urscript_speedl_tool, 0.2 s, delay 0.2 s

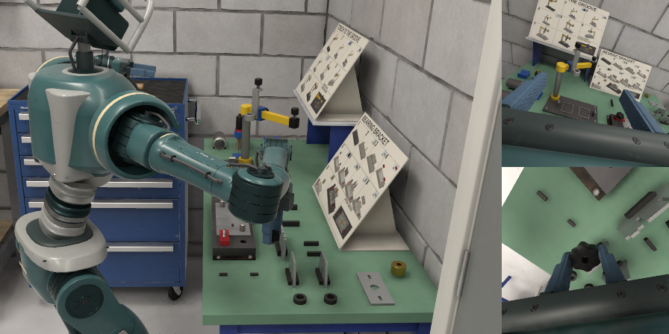R 75 641 1207, 1 100 0, 47 0 88, 39. L -302 393 1818, 99 12 11, 12 -8 -99, 110. Base. Camera 750, 1 36 93, 100 -4 0

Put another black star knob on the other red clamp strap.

speedl(in_tool([0.158, 0.102, 0.001, -0.02, -0.02, -1.61]), a=5) # right
rq_move(255) # right
speedl(in_tool([0.000, 0.000, 0.000, 0.00, 0.00, 0.00]), a=5) # left
rq_move(0) # left
set_base([0.000, 0.000, 0.00])
